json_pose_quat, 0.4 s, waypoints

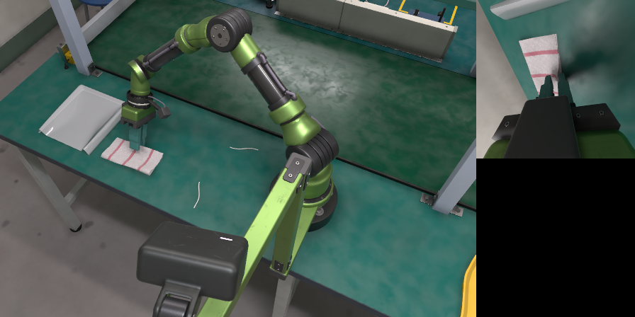R 478 41 772, -1 42 -91, 3 -91 -42, 14. Camera -121 571 1716, 28 -52 -81, -89 -45 -1
{"arm": {"position": [0.478, 0.041, 0.772], "rotation": [0.215, -0.977, -0.014, 0.002], "gripper": 0.014}}

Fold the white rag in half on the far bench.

{"arm": {"position": [0.479, 0.015, 0.812], "rotation": [0.163, -0.986, -0.014, 0.001], "gripper": 0.040}}
